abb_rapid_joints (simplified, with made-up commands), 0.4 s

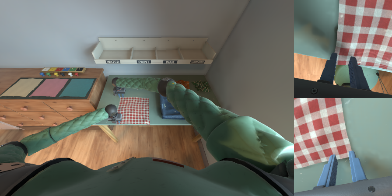R joints 65 -9 -100 49 74 -69 -117, 799 281 791, 1 0 -100, 0 100 0, 24. L joints 18 53 -56 118 43 -82 55, 510 272 782, 0 0 -100, 0 -100 0, 24. Torso joints 869. Base. Head 0 52. Camera 139 8 1621, 61 0 -79, 0 -100 0
T_ROB_R: MoveAbsJ [65.1,-9.0,-100.4,49.0,74.0,-69.1,-116.8], v10, fine, tool0;
T_ROB_R: g_MoveTo 23.9;
T_ROB_L: MoveAbsJ [18.1,52.7,-56.0,117.5,42.5,-82.2,55.2], v10, fine, tool0;
T_ROB_L: g_MoveTo 24.1;
Set_torso [869.2];
Set_base [0.0,0.0,0.0];
Set_head [0.0,51.9];

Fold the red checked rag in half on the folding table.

T_ROB_R: MoveAbsJ [64.9,-8.9,-100.3,49.3,74.0,-68.9,-116.8], v10, fine, tool0;
T_ROB_L: MoveAbsJ [18.2,53.0,-55.8,118.4,42.8,-82.8,55.6], v20, fine, tool0;
